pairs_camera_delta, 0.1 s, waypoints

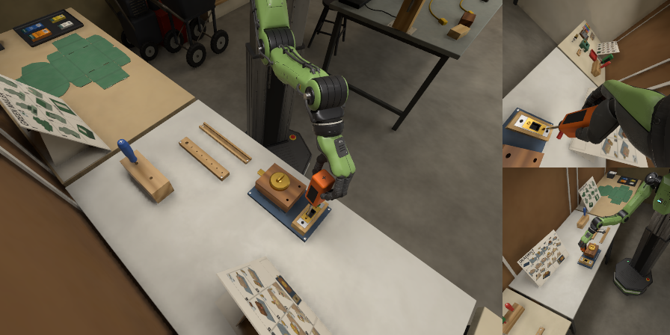R 179 42 629, -25 66 70, 59 68 -43, 36, tips 16 21 124, 21 71 125, 4 71 125, -12 71 121. Base. Camera 806, 1 -54 -84

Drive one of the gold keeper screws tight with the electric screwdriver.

position x=+1 y=+1 z=+2 rotation rx=+0.0 ry=-0.2 rz=-0.2 grip=-14 thumb thumb_x=+0 thumb_y=+36 thumb_z=-13 index index_x=-2 index_y=-21 index_z=-6 middle middle_x=+1 middle_y=-11 middle_z=-3 ring ring_x=+0 ring_y=-6 ring_z=-2 | base forward=+0 left=+0 turn_left=+0.0
